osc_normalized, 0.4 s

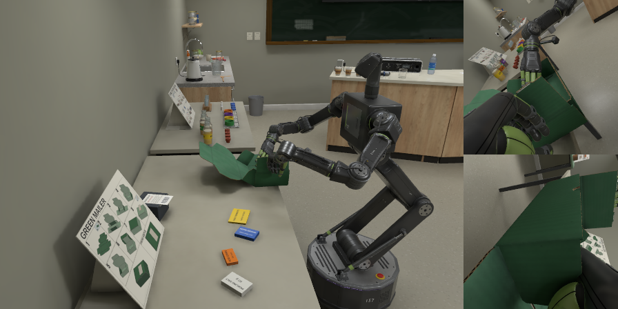R 542 -135 815, 65 2 -76, 2 100 5, 96, tips 13 -10 122, 21 101 125, 4 106 125, -13 107 121, -28 103 103. L 502 160 899, 0 -21 -98, -2 98 -21, 10, tips 15 -34 124, 21 -59 125, 4 -60 126, -13 -60 122, -28 -62 109. Base. Camera 895 1636 1610, -11 -92 -38, -99 12 -1

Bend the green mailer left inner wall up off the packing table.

[0.000, 0.002, 0.001, 0.000, 0.000, 0.000, -0.75, 0.000, 0.000, 0.000, 0.000, 0.000, 0.000, 0.000, 0.000, 0.000, 0.000, 0.000, 0.000, 0.000, 0.000, 0.000, -0.015, 0.341, -0.005, -0.032, -0.005, 0.065, 0.79, 0.000, 0.000, 0.000, 0.000, 0.000, 0.000, -0.005, 0.005, -0.009, 0.000, 0.000, 0.000, 0.000, 0.000, 0.000, 0.000, 0.000, 0.000]
